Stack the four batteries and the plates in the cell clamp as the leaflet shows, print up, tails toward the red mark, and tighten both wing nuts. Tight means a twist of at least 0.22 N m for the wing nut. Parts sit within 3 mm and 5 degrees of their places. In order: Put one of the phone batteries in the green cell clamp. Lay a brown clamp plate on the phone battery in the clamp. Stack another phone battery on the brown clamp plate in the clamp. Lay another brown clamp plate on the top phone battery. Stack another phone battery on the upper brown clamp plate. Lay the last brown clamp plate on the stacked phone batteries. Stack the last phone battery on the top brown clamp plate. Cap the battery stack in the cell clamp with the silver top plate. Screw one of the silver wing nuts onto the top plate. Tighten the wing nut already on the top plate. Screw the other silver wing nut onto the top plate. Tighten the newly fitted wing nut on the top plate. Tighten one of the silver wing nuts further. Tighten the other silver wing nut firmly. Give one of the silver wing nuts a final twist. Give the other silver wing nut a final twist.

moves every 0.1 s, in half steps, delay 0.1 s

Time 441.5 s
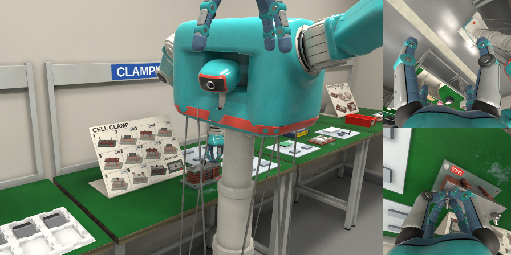C514 R528630606500600499407500464009t500491622i509500622m500514623r487500623e474530621 L512498365500600500434500575126t500573623i573500623m500427623r427500623e577477364

hold
hold
R494496503500508500500
R494496503500516500500
R494494503500522502500m499464471
R494494505502526502500
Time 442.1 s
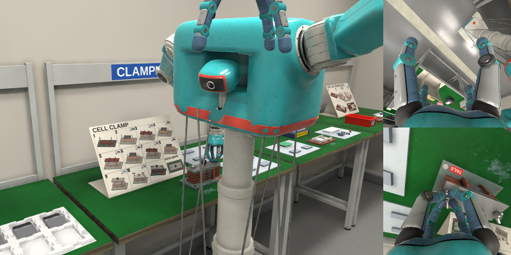C514 R528630606501600499404500471009t500491622i509500622m500514623r487500623e474530621 L512498365500600500434500575126t500573623i573500623m500427623r427500623e577477364

R494496505502526500500
R496496504500524500500
R496496504500520500500i469501474m499464470r533501472
R496494502500516500500i468501474m499465471r533501473
R498494502500514500500
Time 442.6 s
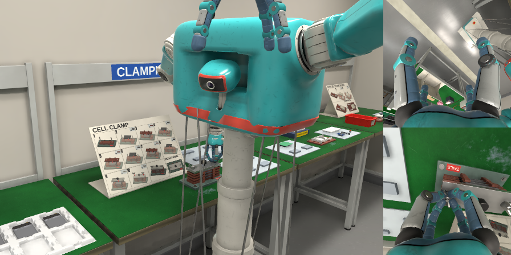C514 R528630606501600499400501491009t500490623i511500622m500513623r488500622e475529622 L512498364500600500434500575126t500573623i573500623m500427623r427500623e577477364

R498494502500512500500i468501474m499465472r532501473
R498494502502510500500i468501473m499465471r532501473
R498494502502508500500i468501473m499465472r532501474
Ri468501473m499465472r532501474
Ri468501473m499465472r532501474
